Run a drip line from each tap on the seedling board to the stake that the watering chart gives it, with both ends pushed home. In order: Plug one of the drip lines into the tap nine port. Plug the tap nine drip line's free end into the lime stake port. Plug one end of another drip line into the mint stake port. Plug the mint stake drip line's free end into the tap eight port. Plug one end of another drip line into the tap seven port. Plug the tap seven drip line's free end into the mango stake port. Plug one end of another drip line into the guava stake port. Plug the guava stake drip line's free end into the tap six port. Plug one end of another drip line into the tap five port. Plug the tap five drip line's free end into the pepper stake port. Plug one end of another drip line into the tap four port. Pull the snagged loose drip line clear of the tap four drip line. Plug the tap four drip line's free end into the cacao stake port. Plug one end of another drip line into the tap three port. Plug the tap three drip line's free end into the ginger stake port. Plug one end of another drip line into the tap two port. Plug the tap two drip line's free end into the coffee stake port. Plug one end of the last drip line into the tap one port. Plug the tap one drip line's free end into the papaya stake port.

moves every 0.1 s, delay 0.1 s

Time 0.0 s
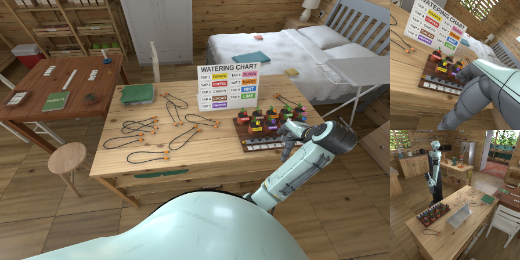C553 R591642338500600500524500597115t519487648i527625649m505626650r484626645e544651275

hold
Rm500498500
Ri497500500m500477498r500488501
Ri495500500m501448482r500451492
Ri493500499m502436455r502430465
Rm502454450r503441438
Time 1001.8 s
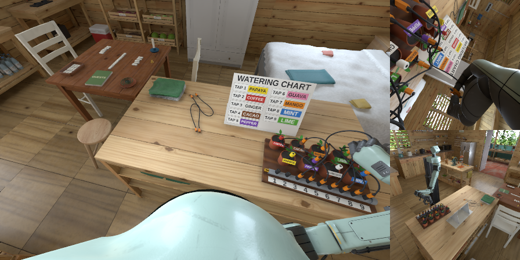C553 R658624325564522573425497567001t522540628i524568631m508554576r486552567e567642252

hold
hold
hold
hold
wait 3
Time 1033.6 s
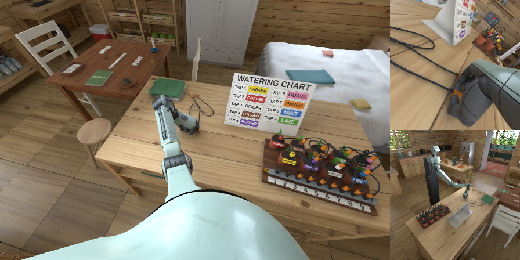C553 R490690393502600503599498485001t522541628i525569630m508552582r487549573e480640310

R500492500t502513494i502488494m500500496r500501497
R500490500m500501497r500501497
R500490500m500501498
R500492500
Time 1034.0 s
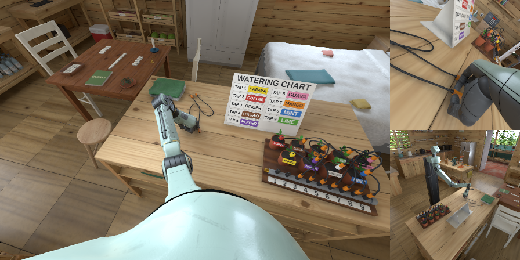C553 R490687392502600503599498485000t522541628i525568630m508553577r486550569e480640310

Rm500501499r500501499
hold
hold
R500497500502500500500
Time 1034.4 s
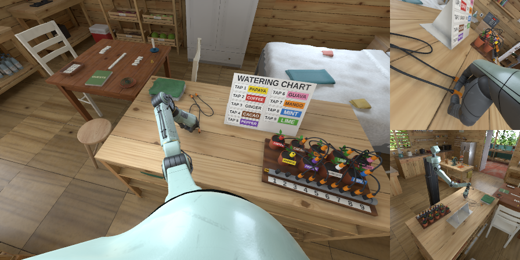C553 R490685392502600503599498485001t522541628i525568630m508554576r486551568e480639310

R500494500504500500500
R501491500506500500500
R501488501508500499500
R500485502510501499500t502512495i502489495
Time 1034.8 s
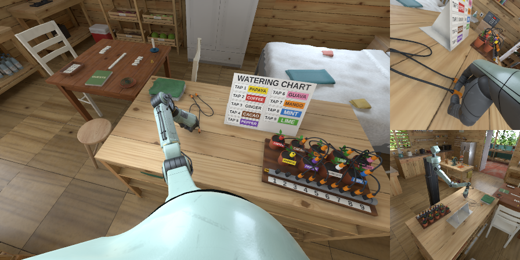C553 R490683393502600509599499485001t522541628i525568630m508554576r486551568e481641308

R500483502511501499500
R501479502512501499500
R502478503513502498500
R502476504513502497500
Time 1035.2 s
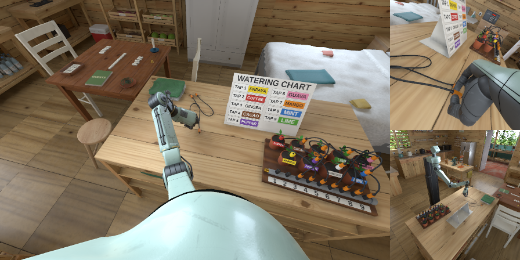C553 R490675394504597525599500484001t522541628i524568630m508554576r486551568e481645303

R503475504512502497500
R503475505512503498500
R502474506512503497500
R503472506512503497500
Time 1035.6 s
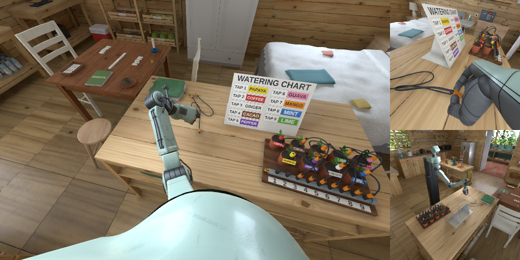C553 R492664397509590543598500480001t522541628i524568630m508554576r486551568e480647301

R503471507512503497500
R504470508512503496500
R504469508511504496500
R504470507511504497500
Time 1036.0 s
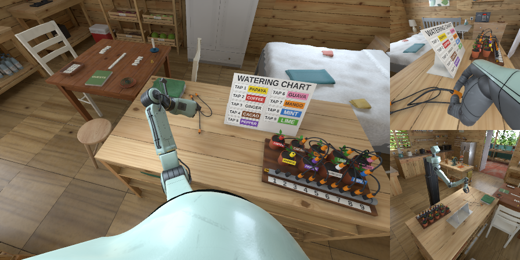C553 R493650401515580558597499476001t522541628i524568630m508554576r486551568e479646301

R504471505511503497500
R504471505511503496500
R504470506511504496500
R504470506511504497500
